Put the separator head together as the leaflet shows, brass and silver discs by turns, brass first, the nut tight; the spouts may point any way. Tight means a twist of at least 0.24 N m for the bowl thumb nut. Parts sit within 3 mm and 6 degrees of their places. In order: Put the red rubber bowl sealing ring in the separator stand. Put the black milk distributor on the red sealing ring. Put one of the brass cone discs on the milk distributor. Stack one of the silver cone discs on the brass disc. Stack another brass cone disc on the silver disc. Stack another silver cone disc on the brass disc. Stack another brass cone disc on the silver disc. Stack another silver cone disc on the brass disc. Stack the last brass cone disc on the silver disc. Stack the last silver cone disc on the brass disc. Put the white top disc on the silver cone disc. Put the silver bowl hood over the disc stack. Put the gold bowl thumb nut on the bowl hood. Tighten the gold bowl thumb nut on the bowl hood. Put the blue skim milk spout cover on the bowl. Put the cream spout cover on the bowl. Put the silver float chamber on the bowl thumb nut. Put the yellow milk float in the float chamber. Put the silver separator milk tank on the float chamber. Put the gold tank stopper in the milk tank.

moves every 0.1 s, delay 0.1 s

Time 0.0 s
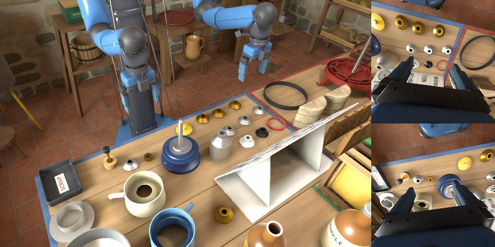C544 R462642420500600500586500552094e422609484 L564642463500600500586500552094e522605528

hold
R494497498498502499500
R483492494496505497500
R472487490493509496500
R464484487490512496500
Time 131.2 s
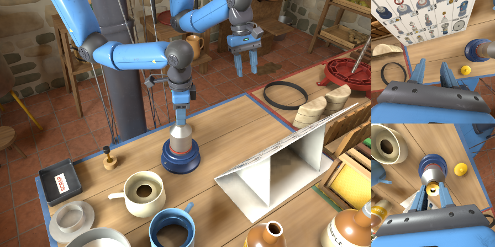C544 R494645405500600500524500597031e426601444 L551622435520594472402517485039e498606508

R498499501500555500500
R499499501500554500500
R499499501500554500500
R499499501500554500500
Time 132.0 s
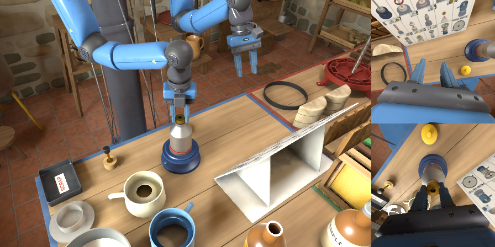C544 R494645405500600500597500477031e426602444 L551622435520594472402517485039e498606508

R499499501500555500500
R500499501500555500500
R500499501500554500500
R500499501500554500500
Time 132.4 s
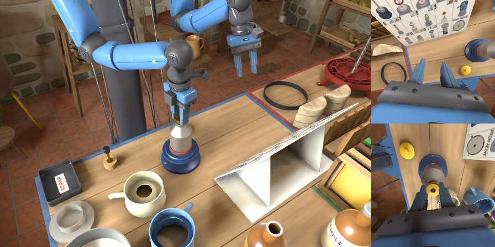C544 R494645405500600500548500412031e426602444 L551622435520594472403517485039e498606508

R500499501500552500500
R500499501500542500500
R500499500500531500515
R500499500500517500511
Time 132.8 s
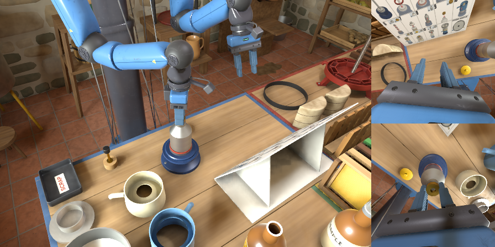C544 R494645405500600500479500402031e426601444 L551622435520594472403517485039e498606508

hold
hold
hold
hold
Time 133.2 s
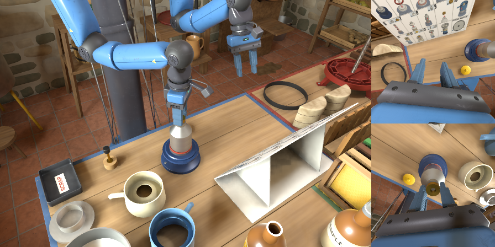C544 R494645405500600500470500405042e426601444 L551622435520594472403517485039e498606508

R500499501500498500500
R500499501500488500500
R499500500500476500500
R499500500500462500500
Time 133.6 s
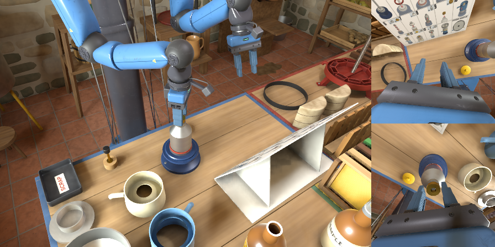C544 R494645405500600500483500401042e426601444 L551622435520594472403517485039e498606508

R500500500500452500500
R500500500500447500500
R500500500500446500500
R500500500500446500500
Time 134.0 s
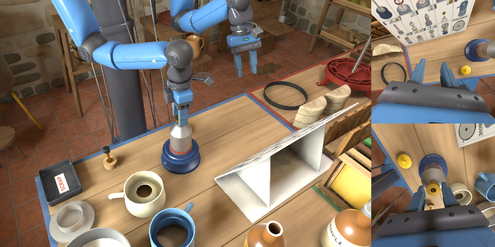C544 R494645405500600500562500422042e426602444 L551622435520594472403517485039e498606508

R500499500500446500500
R500499500501446500500
R500500500501446500500
R500500500500445500500
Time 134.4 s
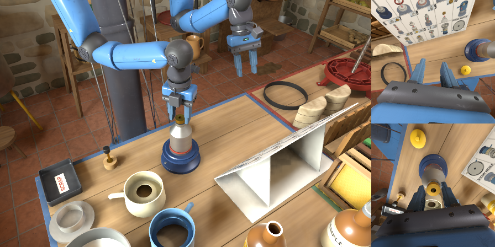C544 R494645405500600500600500493042e426601444 L551622435520594472403517485039e498606508

R500500500499445500500
R500500500500446500500
R500500501500446500500
R500499500500446500500
